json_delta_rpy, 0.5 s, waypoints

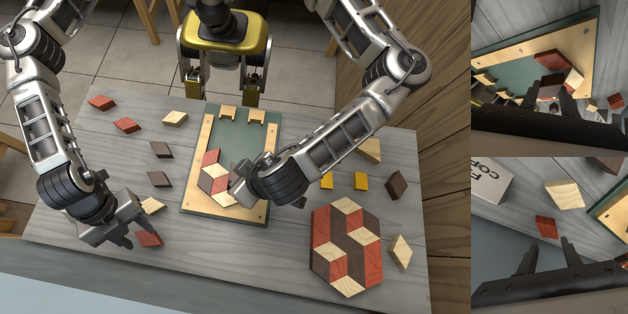R 637 -55 74, 28 30 -91, -74 67 -1, 44. L 471 149 85, -21 -35 -91, 86 -50 -1, 37. Base. Camera 621 176 641, -34 -8 -94, -17 98 -2

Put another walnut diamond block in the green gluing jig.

{"right": {"position": {"x": 1.1, "y": 3.1, "z": -35.6}, "rotation": {"roll": -0.1, "pitch": 0.7, "yaw": 0.5}, "grip": 0.49}, "left": {"position": {"x": 1.3, "y": -0.7, "z": -21.5}, "rotation": {"roll": 0.2, "pitch": -0.7, "yaw": 0.0}, "grip": 0.25}}
